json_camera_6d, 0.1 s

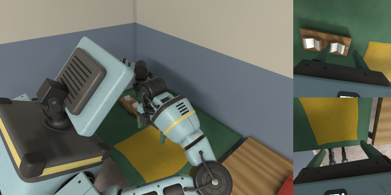R 17 140 707, -2 81 59, 70 43 -57, 110. L -34 8 1091, -2 81 59, 59 48 -65, 70. Base. Camera 749, 2 -81 -59
{"right": {"position": [0.017, 0.140, 0.707], "rotation": [0.712, -0.400, 0.576, 0.701, 0.433, -0.566], "gripper": 0.110}, "left": {"position": [-0.034, 0.008, 1.091], "rotation": [0.806, -0.339, 0.485, 0.591, 0.483, -0.646], "gripper": 0.070}, "base": [0.000, 0.000, 0.000]}

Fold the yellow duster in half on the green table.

{"right": {"position": [0.017, 0.140, 0.708], "rotation": [0.712, -0.399, 0.578, 0.701, 0.433, -0.566], "gripper": 0.110}, "left": {"position": [-0.034, 0.009, 1.093], "rotation": [0.806, -0.337, 0.487, 0.592, 0.483, -0.646], "gripper": 0.070}, "base": [0.010, 0.002, -0.019]}
